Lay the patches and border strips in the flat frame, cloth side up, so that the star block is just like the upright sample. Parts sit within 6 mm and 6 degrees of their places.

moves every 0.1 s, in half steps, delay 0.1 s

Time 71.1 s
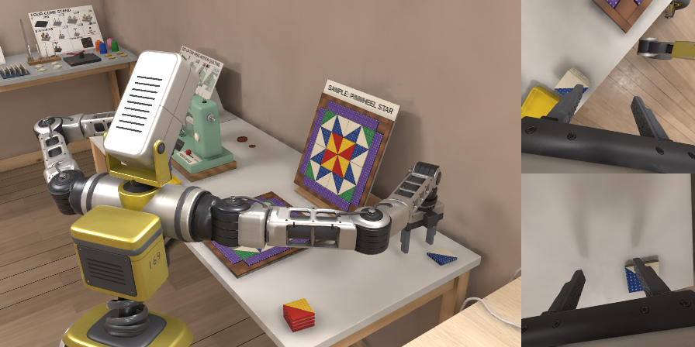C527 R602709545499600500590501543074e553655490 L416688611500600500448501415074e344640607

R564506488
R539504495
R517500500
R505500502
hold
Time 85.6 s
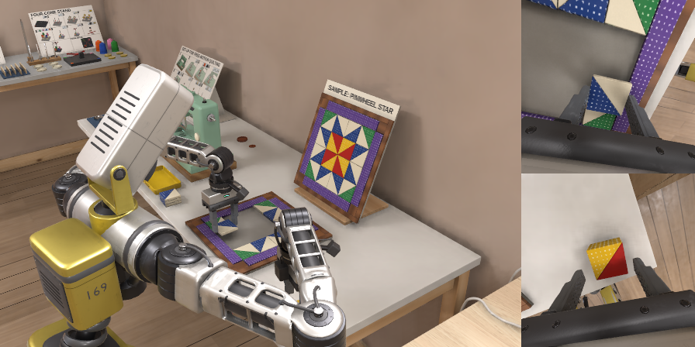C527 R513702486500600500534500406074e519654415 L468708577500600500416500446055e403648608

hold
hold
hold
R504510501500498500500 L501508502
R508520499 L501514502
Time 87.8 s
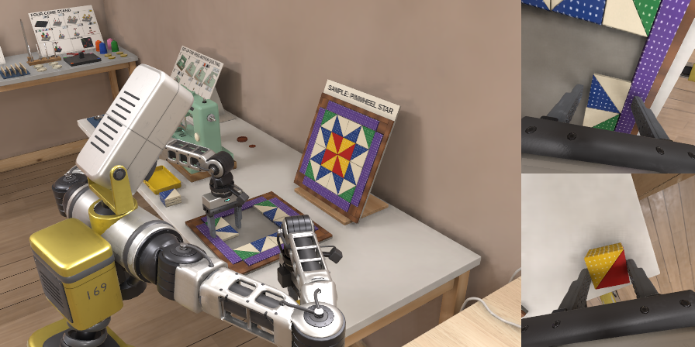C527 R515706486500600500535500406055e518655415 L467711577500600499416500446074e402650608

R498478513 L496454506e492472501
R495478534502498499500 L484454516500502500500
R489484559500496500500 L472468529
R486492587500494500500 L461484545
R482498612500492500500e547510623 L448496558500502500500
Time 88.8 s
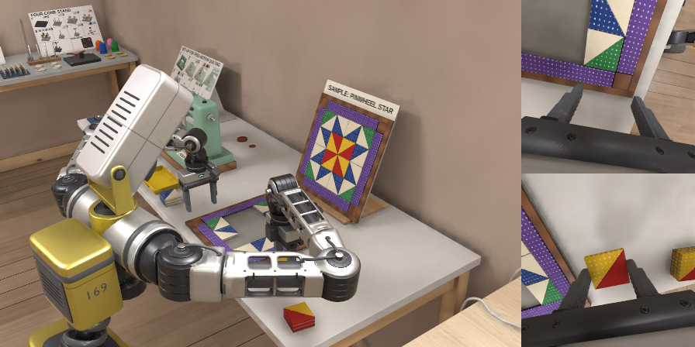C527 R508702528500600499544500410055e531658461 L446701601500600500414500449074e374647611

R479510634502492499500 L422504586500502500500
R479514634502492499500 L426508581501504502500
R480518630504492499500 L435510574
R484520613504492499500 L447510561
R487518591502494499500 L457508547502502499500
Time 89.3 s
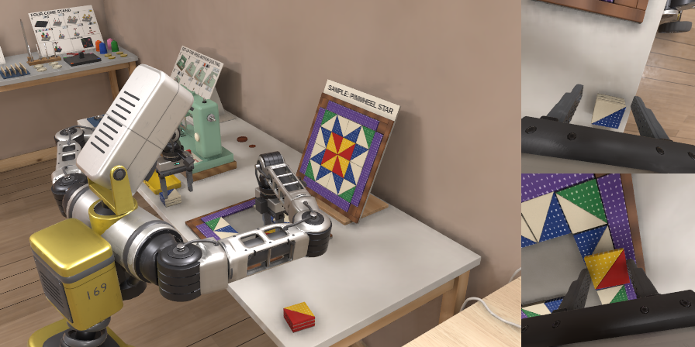C527 R501705568500600500551500414055e517658501 L424703626500600499413500451074e353650607

R492512562502496499500 L471504531
R497506539 L483502519
R502504518
hold
L500500500
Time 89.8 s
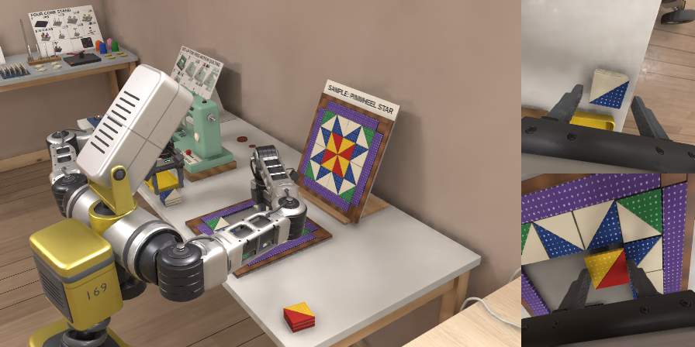C527 R499708581500600500553500415055e510658509 L418704632500600500412500452074e351650605

hold
L500504500
R500508500 L500518500
R500516500 L500530500
R503514501 L498522501
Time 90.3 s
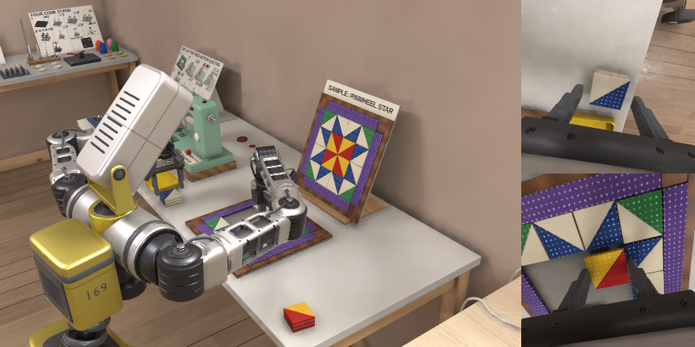C527 R499709580500600500553500415055e510658509 L418706632500600500412500452074e351651605

R506508498 L500508500
R504504499
L500500500
hold
L500500500498500501475
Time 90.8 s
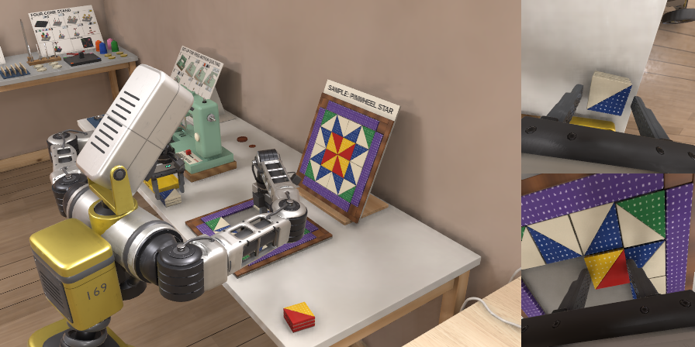C527 R500711581500600500553500415055e510659509 L418709632500600500412500452074e351652605

hold
hold
hold
R500500500500500500519
L500500500500500500493
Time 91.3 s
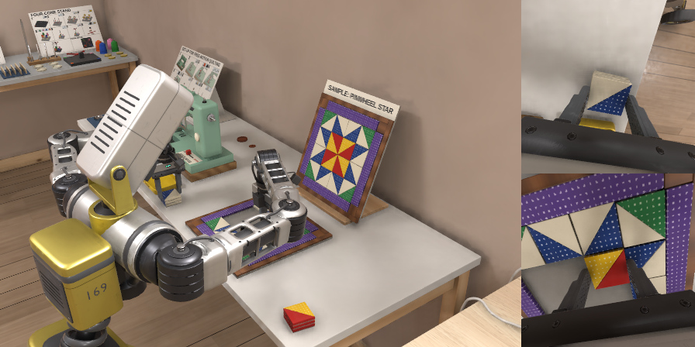C527 R500711581500600500553500415055e510659509 L418709632500600500412500452055e351652606

L500500500500500500504
hold
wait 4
R501476496 L500472500500498500500
R501454491 L504444499500494500500
R504454480 L514446493502480499500e514478504
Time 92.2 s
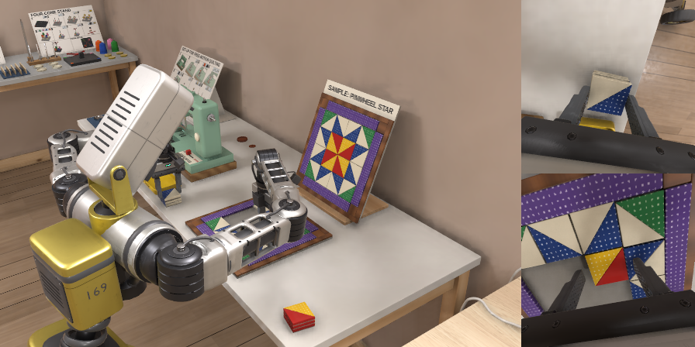C527 R500709580500600500553500415074e510658509 L418707632500600499413500451055e351651606

R505468466500502500500 L530464488500462500500e524482509
R509484448500504500500 L547480482500438500500e536490513
R512494430500504500500 L559496475500418500500e548490515
R514502413498506501500 L570500471500404500500
R516502399499506503500 L574500470500396500500
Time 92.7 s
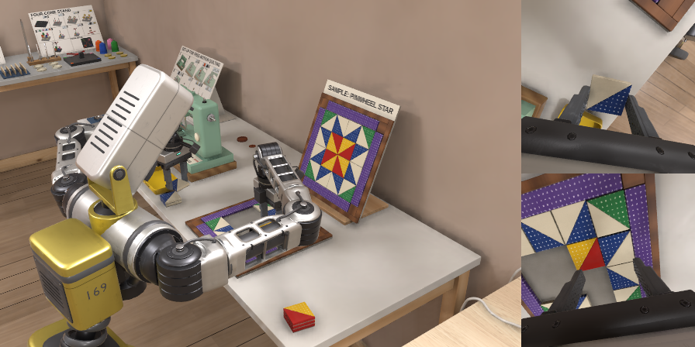C527 R502701566501600501551500414074e521656494 L430698627500600500452500412055e362647609

R518500388499506503500 L576500469500392500500
R519500383498508501500 L578500469502392499500
R519502383498508501500 L577500467502392499500
R519502383498506501500 L575500467500392500500e572486500
R519502383498506501500 L575502467500392500500
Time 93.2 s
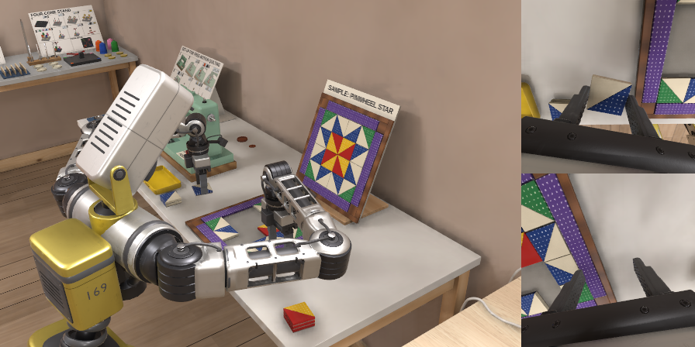C527 R507701538500600501545500411074e530658471 L449698619500600500541500409055e378645611

R519504383498508501500 L576502469502392499500
R519506383498508501500 L576510469502392499500
R517508386499506503500 L574516470502394499500
R515508397499506503500 L572524469500398500500
R513508411500506500500 L569530472499404498500
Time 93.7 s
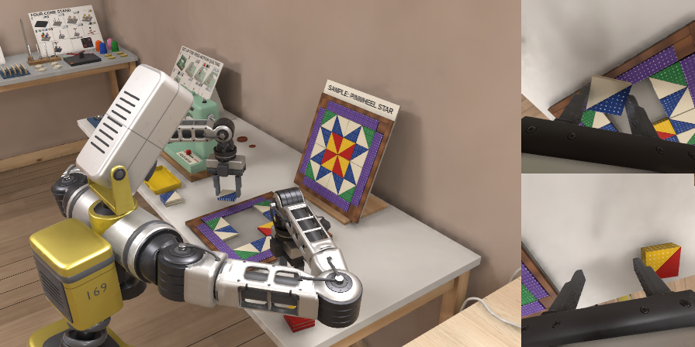C527 R512703503500600500539501408074e526657430 L472701609499600500600501497055e402645607

R512508426 L556532478501420497500
R509506442498504501500 L541528484502440499500
R506504462 L524518490500464500500
R504502480 L511512496500484500500
R501500491
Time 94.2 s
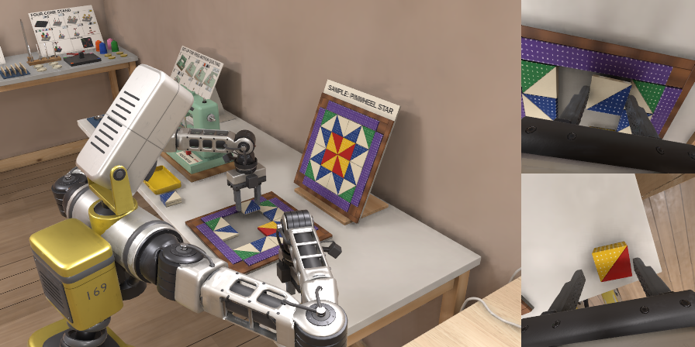C527 R514704488500600500535500406074e519655416 L484707605499600500586501551055e412647604

hold
hold
hold
R500518500 L502508499
R500532500 L502516499
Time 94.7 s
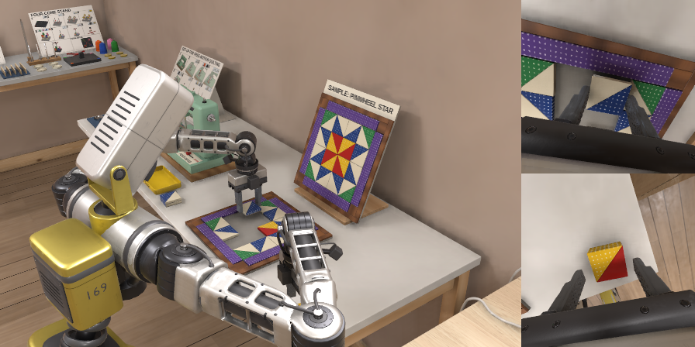C527 R515705486500600500535500406074e518655414 L484708605500600500585500553055e412647604

R501524497 L501514502
L501508504
R500500500
hold
R500500500500500500475
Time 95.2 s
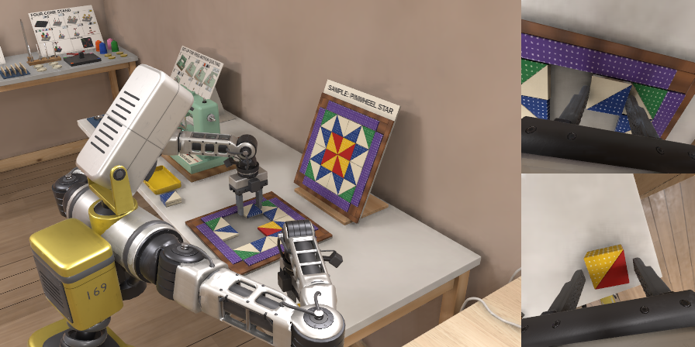C527 R515709486500600500535500406074e518656414 L485711605500600500585500553055e413649604

hold
hold
hold
L500500500500498500519
R500500500500500500493
R500500500500500500504
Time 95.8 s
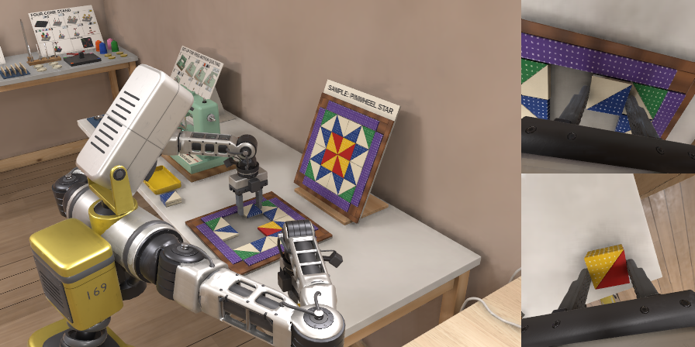C527 R515709486500600500535500406055e518656414 L485711605500600500585500553074e413649604

hold
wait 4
R499480504500498500500 L498484501
R498462513500494500500 L492466503
R492464532500484500500 L484466508
R487476555500474500500e537500563 L472476512500502500500e470478511
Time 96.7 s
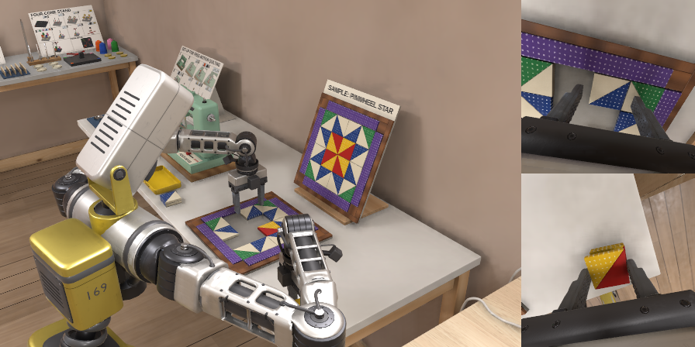C527 R515705487500600500537500407055e519655416 L484707605500600500585500553074e412647604

R483488584500462500500 L457488517e461486516
R478496607500450500500 L445496524
R473500622500442500500 L430502531500502500500
R471500629502438499500 L418500533
R472500633502436499500 L409500536500502500500
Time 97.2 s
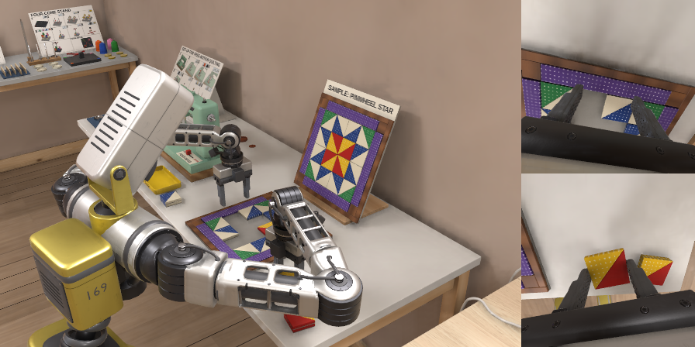C527 R509701512500600499571500429055e530657444 L471704611500600501585500552074e399645608

R473500634502436499500 L404500540
R470502633502436499500 L402502541498502501500
R472504633502436499500 L401502539498504501500
R472510633502436499500 L403504538
R472514633504436501500 L407506537501502502500
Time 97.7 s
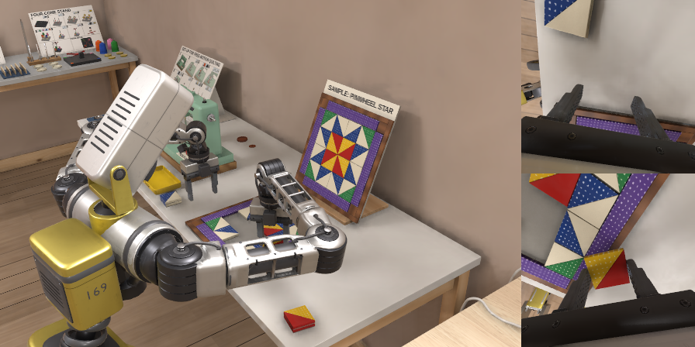C527 R501702549500600499599500484055e527658483 L444704621500600500587500550074e373646611

R474518632504438501500 L416508533
R476520627502440499500 L428508529500502500500
R479518609502448499500 L443508524
R482516589504458499500 L455506518
R491512560504470499500 L470504511
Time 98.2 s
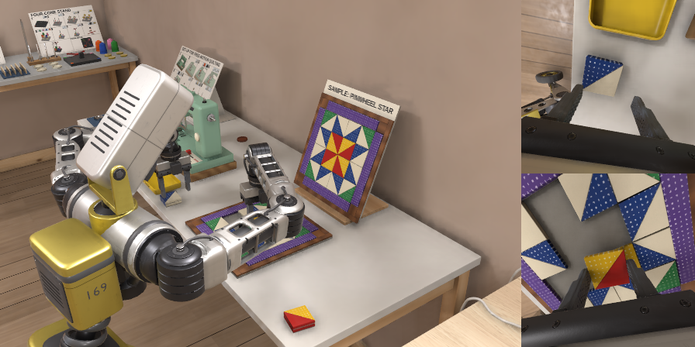C527 R493706583499600499592501539055e506657513 L422706630501600500587499549074e354649607

R496508537502482499500 L481504507
hold
R501500504
R503500501
hold
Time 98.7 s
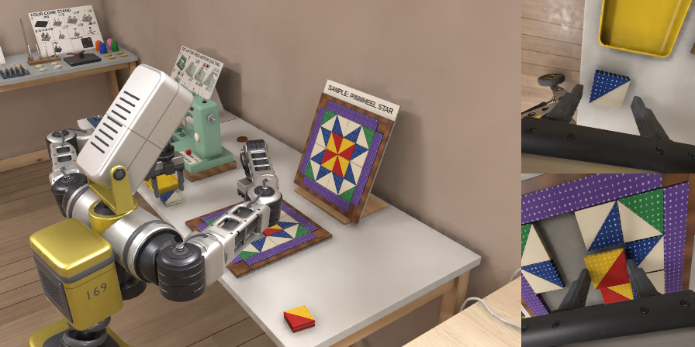C527 R492708592500600500585500553055e496656520 L418707632500600500587500549074e351650605

hold
R500508500 L501516502
R501516502 L501530502e507496502
R501514502 L503524501e505498502
R501508502 L503506501500502500500
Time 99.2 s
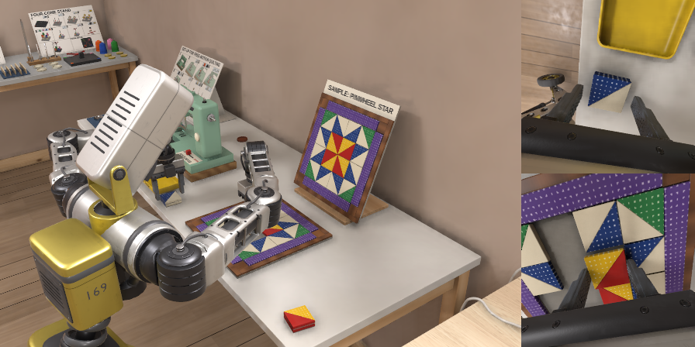C527 R492710593500600500585500553055e496657520 L418710632500600500587500549074e351650606

hold
L500500500
hold
L500500500500500500475
R502500499
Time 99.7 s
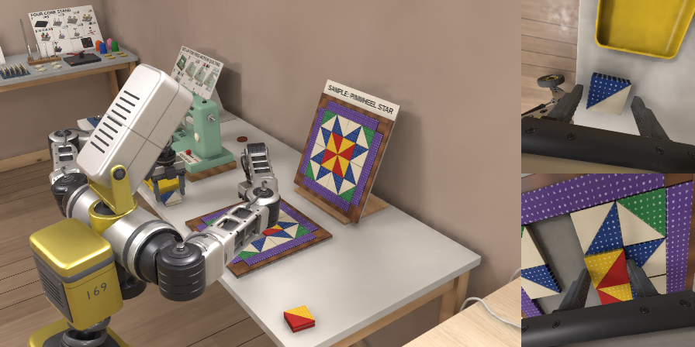C527 R492711593500600500585500553055e495657521 L418711632500600500588500548074e351650606

hold
hold
R500500500500498500519
L500500500500500500493
L500500500500500500504
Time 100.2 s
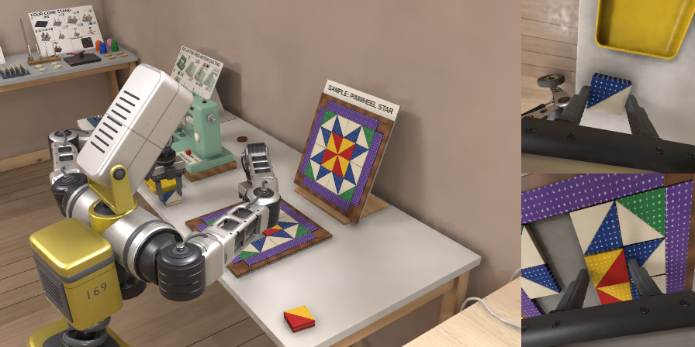C527 R492711593500600500584500554074e495657520 L418711632500600500588500548055e351650606

hold
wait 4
R499482498 L499470498
R501466491500498500500 L502442495500504500500
R506466475500492500500 L512442485500520500500
R510476456500484500500 L524456472500536500500
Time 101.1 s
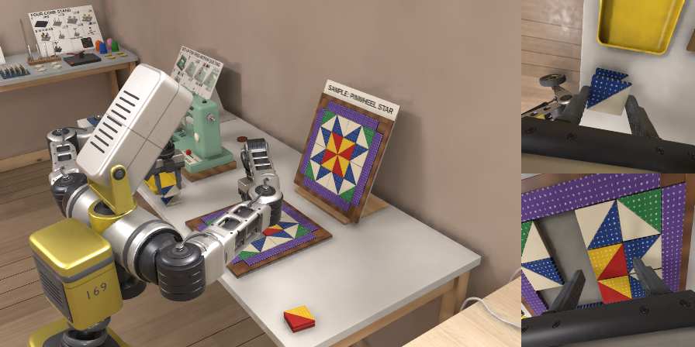C527 R493705590500600500583500556074e499655518 L419702631500600500591500542055e351648606

R516488435500476500500 L540474456500558500500
R519496415498468501500 L550488442500576500500
R523502397498462501500 L559498431500592500500e543488513
R525502383498456501500 L565498425500600500500e553482513
R526500374498454501500 L568498421500604500500
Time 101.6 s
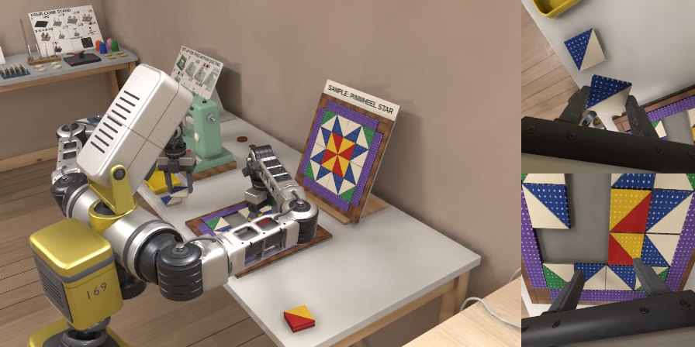C527 R497704569501600501564499576074e516656503 L432698616500600501597500477055e358646608

R526500374498454501500 L568500421500604500500
R526502374498454501500 L568502421500604500500
R526502374498454501500 L566502422497604499500
R526502374496454501500 L566500422497604499500
R526504374496454501500 L568502421499604498500e587494495
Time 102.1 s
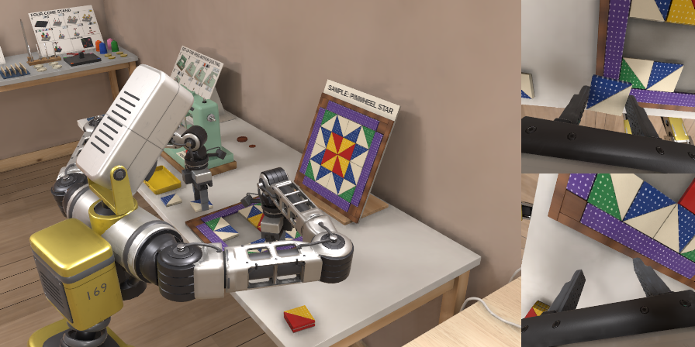C527 R505704534501600501526499597074e530658471 L450699594500600500533500406055e378644611

R526506374499454503500 L568508421500604500500e590496490
R527508376498454501500 L566516422500604500500e590500484
R527510383498456501500 L564524427499598498500
R524508392498458501500 L557528433499590498500
R520506411498466501500 L547528446499574498500
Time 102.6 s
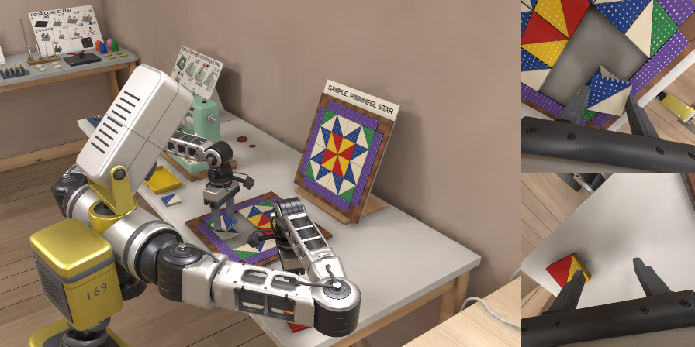C527 R512706501500600501483499599074e528657433 L469703573500600500440500420055e402644607

R514506430498474501500 L534526458499554498500
R509504452498482501500 L519518476500532500500
R505504473498490501500 L509512490500514500500
R502502489
hold
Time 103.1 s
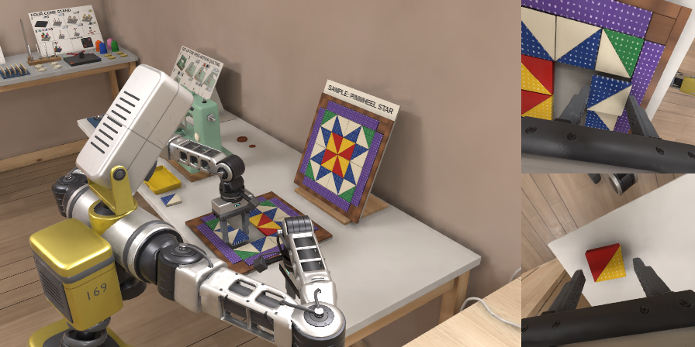C527 R515707486500600500465500594074e518655414 L475708565501600500416500446055e414648603

L500498500500500500500
hold
R502504499 L500502500
R502518499 L500508500
R499530498 L500514500
R499522498 L500512500
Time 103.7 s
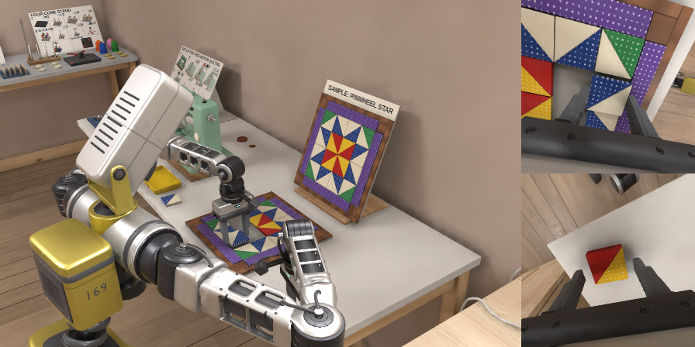C527 R515710486500600500465500594074e518655414 L475709565500600499415500447055e414648603

L497508499
hold
hold
L500500500
R501500502500500500475
hold
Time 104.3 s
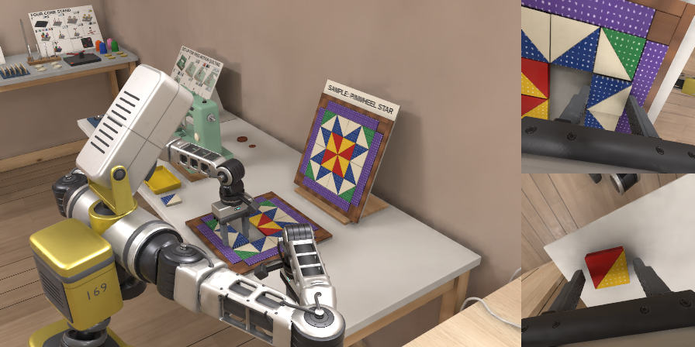C527 R515711486500600500465500594074e518655414 L475711565501600500416500447055e414649603

R500500500
hold
L500500500498500501519
R500500500500500500493
R500500500500500500504
hold
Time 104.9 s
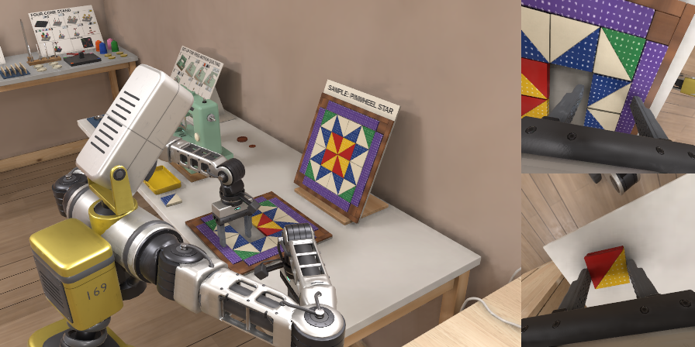C527 R515711486500600500465500594055e518655414 L475711565500600499416499447074e414649603

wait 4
R499476504500502500500 L497488503
R495454515500506500500 L489478512
R487454541500518500500 L473480531
R478468571500532500500e546500577 L455486552500502500500
R468484602500546500500e553502617 L436492577
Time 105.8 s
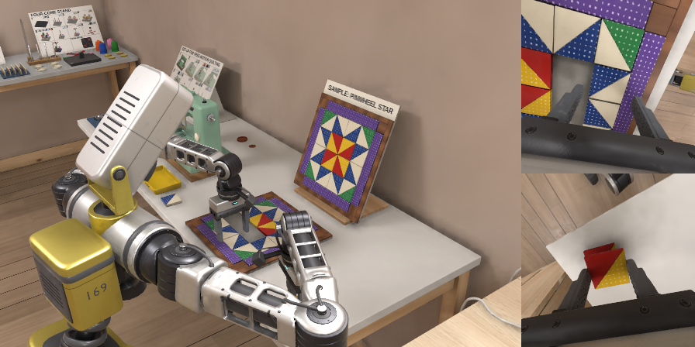C527 R513703492500600500475500597055e524655424 L471707570500600499415500447074e406647607

R461494624500556500500e549506646 L419498596500502500500
R458500635500560500500 L412502605500504500500
R456500640502562499500 L408500608
R456504640504564499500 L408500608501502502500e386502500
R456508640502564499500 L408504608503502501500e399502491
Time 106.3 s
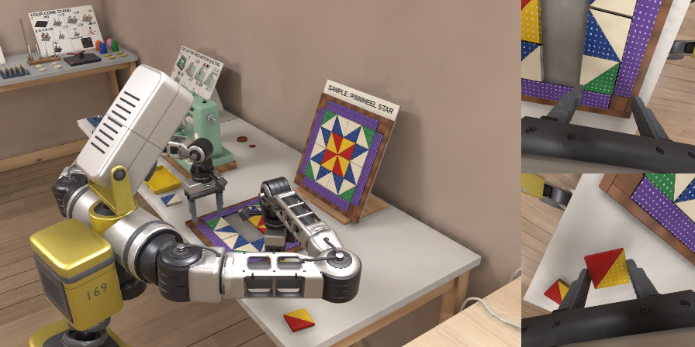C527 R503702524500600499523501597055e531656459 L450706594501600499414500449074e379649611

R456512640503564501500 L408508608503504501500e406504484
R457518638504564501500 L410510606
R461520626504558499500 L419510596501502502500
R467520607502548499500 L431510581501502502500
R478516577502534499500 L452508557
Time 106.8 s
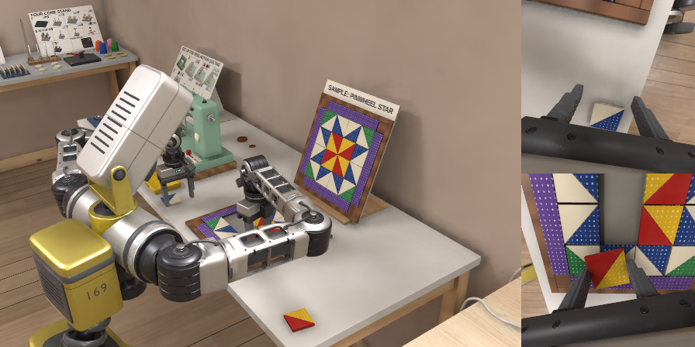C527 R491705561500600500573501568055e520658496 L426708623500600499413500451074e355650607

R489510546502522499500 L471504533
R498506520 L488502515
hold
hold
R500500500
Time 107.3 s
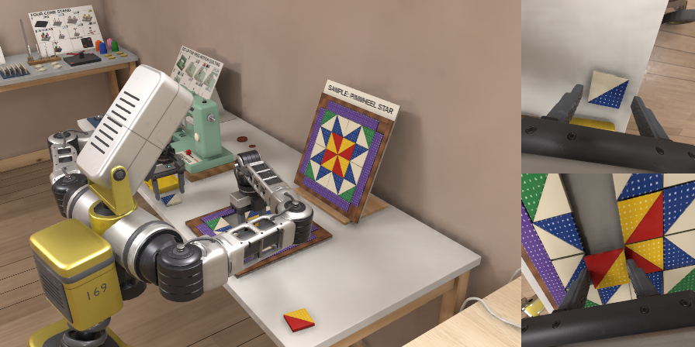C527 R487708573500600500584500554055e513658505 L418710632500600500413500451074e351651606

L500502500
R501508502503502501500 L503516501500502500500
R501516502 L503530501
R502514499 L502522499500502500500
R501508497 L500508500
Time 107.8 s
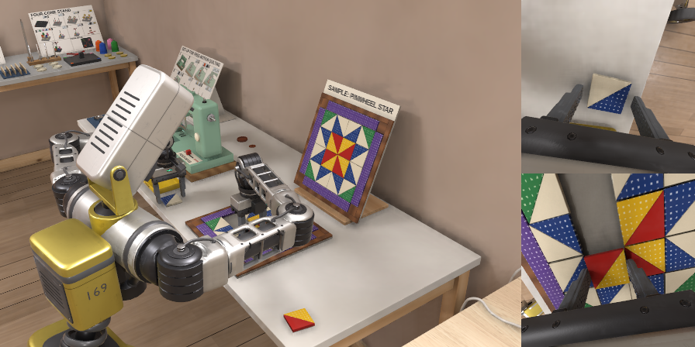C527 R487710573499600501585500553055e513660505 L418714632500600500412500452074e352652606

hold
hold
L500500500500500500475
hold
hold
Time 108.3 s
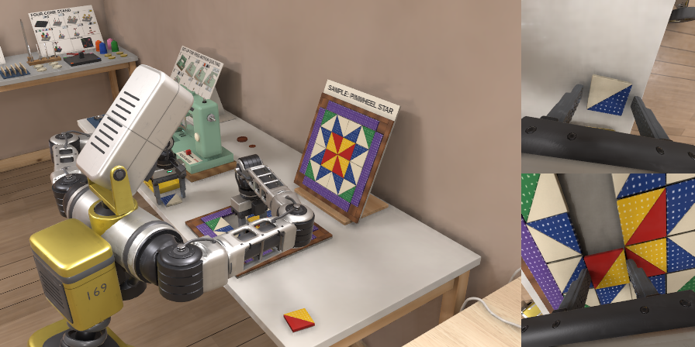C527 R487711573499600501585500553055e514660505 L418714632500600500412500453055e352652606

hold
R500500500500500500519
L500500500500500500493
L500500500500500500504
hold
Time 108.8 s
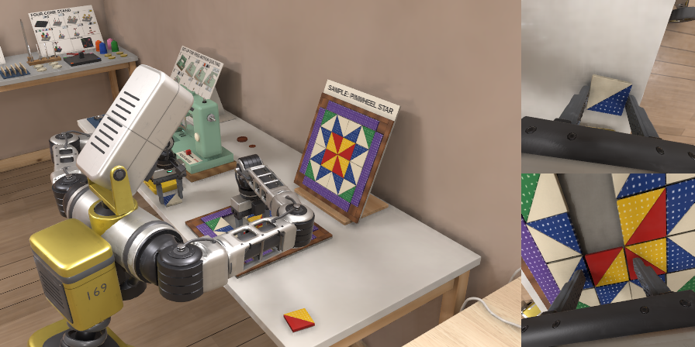C527 R487711573499600501585500553074e514660505 L418714632500600500412500453055e352652606

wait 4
R502490493500498500500 L503470497500498500500
R505478483500492500500 L509444495500492500500
R513478459500482500500 L521444486500482500500
R521486433498470501500 L536460477500468500500
R533492400498454501500 L555478464500452500500e541486513
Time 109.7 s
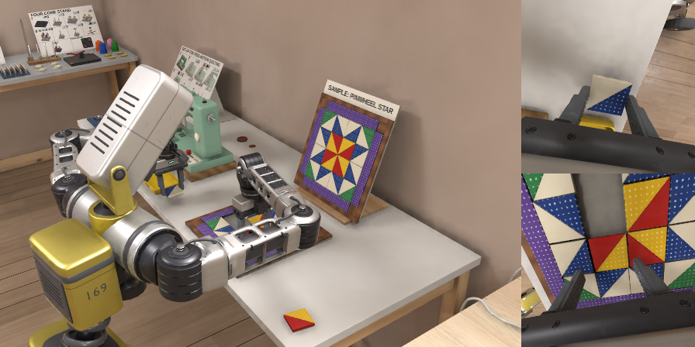C527 R490707564499600501577500564074e519658497 L423703629500600500420500440055e354650607

R539496376499444498500 L572492452500438500500e557482516
R544500364500440500500 L586498443500426500500e567488517
R542502360498436501500 L595500439500416500500
R544504358497436499500 L598504436500412500500
R544504360497436499500 L598506436501414497500
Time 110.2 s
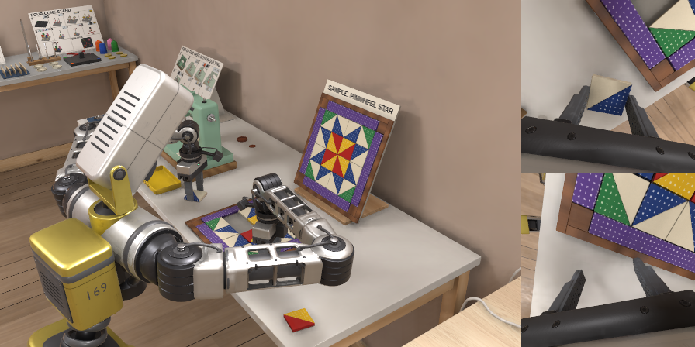C527 R500706531500600501535499594074e530658469 L444702615499600500471500404055e370647611

R544506360496436501500 L595512437501416497500
R543510362496438501500 L590518441500420500500
R539512374498442501500 L574520451500434500500e576498488
R533510393499450498500e447482379 L556520461499448498500
R522508424497466499500 L540512475499464498500
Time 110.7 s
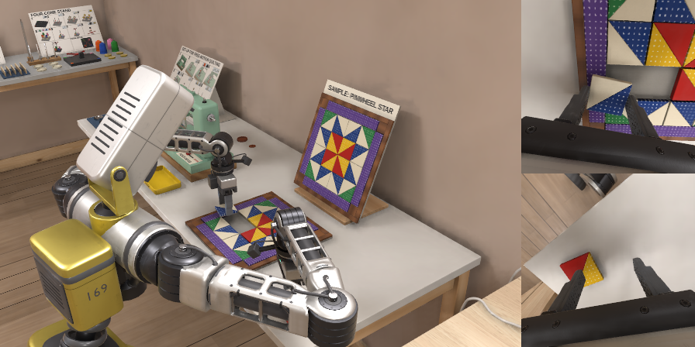C527 R512709495500600501478499598074e525657427 L468707600500600500540500408055e395647610

R514504455498480501500 L524508485500478500500
R507504478498490501500 L511506494500490500500
hold
hold
hold
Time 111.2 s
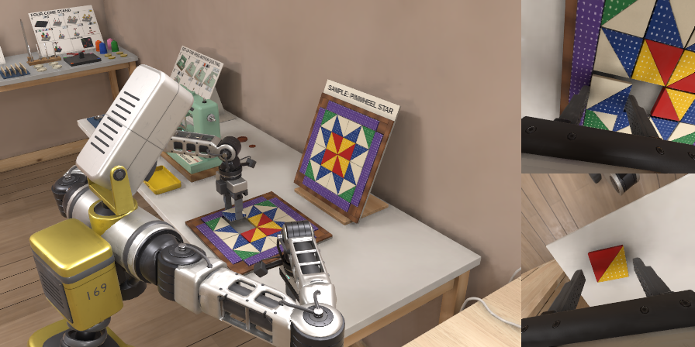C527 R514709486500600500465500594074e518655414 L472708597500600500553500415055e401647608

R501516502 L500508500
R501530504 L500516500
R501524502 L499514503
L499506503
L499502503
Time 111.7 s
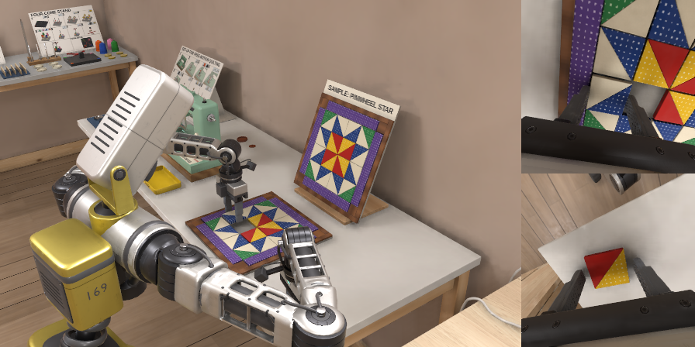C527 R515714486500600500465500594074e518656415 L472711597500600500553500415055e401648608

hold
R500500500500500500475
hold
hold
hold
R500500500500500500493 L500500500500500500519
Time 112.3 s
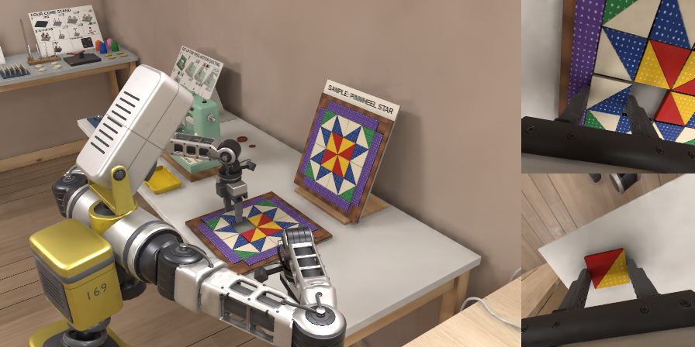C527 R515714486500600500465500594055e518656415 L472711597500600500553500415055e401648608

R500500500500500500504
hold
hold
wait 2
R499472504500504500500 L498468501
R496444512500512500500 L497438503
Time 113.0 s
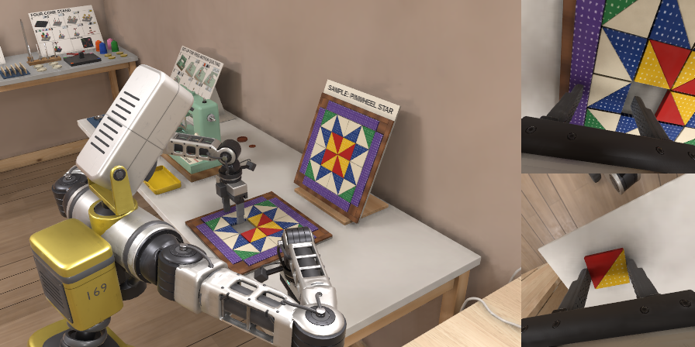C527 R515713486500600500465500594055e518656415 L472710597500600500553500415074e401648608

R486444532500528500500 L490428508
R480460558500548500500 L481436513500500500500
R473478581500568500500 L475444519
R467492598500584500500 L469452526
R462498611502594499500e535500632 L461458533
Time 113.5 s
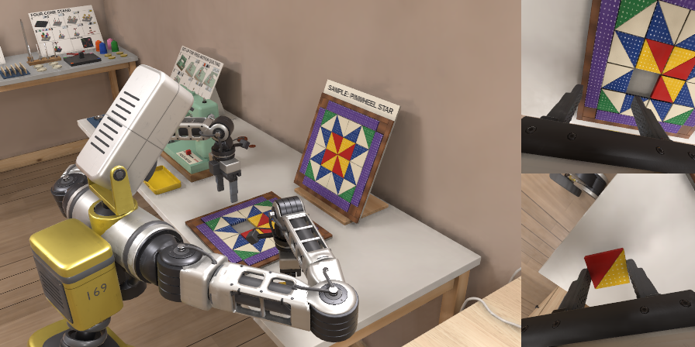C527 R508702504500600499517501598055e528656436 L466691602500600500553500415074e395640609

R460500616502600499500e522496636 L450464539
R459500618502602499500 L442474546
R459500618502602499500 L436484552
R459502618502602499500 L432492553
R459504618502602499500 L432500553
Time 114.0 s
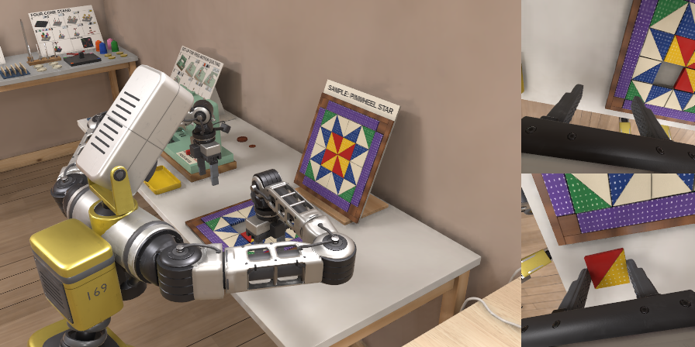C527 R497702537500600499591500542055e530656474 L450685615501600500553500415074e378640610

R459508618502602499500 L435504550
R459512618504602499500 L440508546
R461516619504602499500 L449508541
R462518617502602499500 L456508537e466502495
R465518605502592499500 L464508530
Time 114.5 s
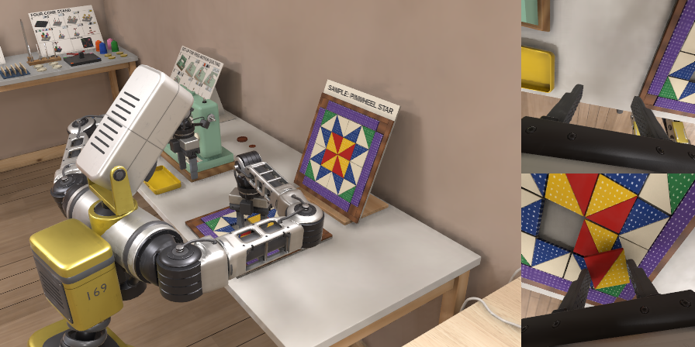C527 R485705569500600499586500449055e514656504 L434686627500600500553500415074e365643609

R470516591502578499500 L471508521
R481512566502556499500 L482506515
R490508539502536499500 L491502510
R498504518502518499500 L495500504
hold
